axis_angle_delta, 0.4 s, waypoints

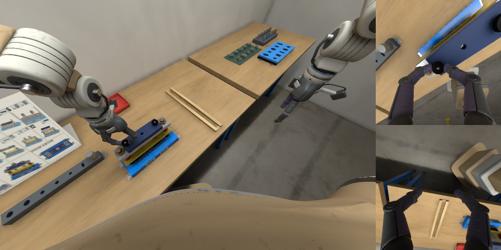R 330 -400 235, 0 0 -100, -71 71 0, 68, tips 0 -43 146, 0 42 147. L 321 184 182, 0 1 -100, -2 -100 -1, 20, tips 0 18 145, 0 -19 146. Base. Head -9 56. Camera 89 -12 597, 55 -8 -83, -15 -99 0

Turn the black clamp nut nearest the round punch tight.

right position: 0.0 0.0 0.0; rotation: 0.97 -0.23 0.03 0.1; gripper: 6.7; thumb: 0.0 -0.1 0.0; index: 0.0 0.0 0.0
left position: 0.0 0.0 0.0; rotation: -0.07 0.00 -1.00 6.8; gripper: 0.5; thumb: 0.0 -3.1 -1.7; index: 0.0 4.4 -2.8
base: 0.0 0.0 0.0
